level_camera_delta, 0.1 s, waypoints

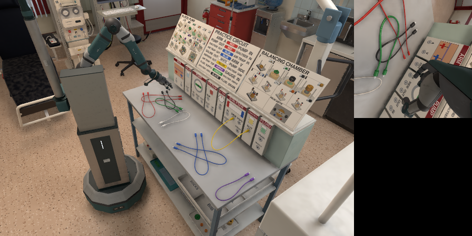R -48 940 1475, 73 53 -42, 25 37 89, 39, tips 15 9 116, 15 84 117, 6 43 75. Base. Camera 1978, 0 64 77, 100 0 0

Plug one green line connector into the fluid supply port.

R500500500499500500499t501500500i500500500m500500500 B500500499
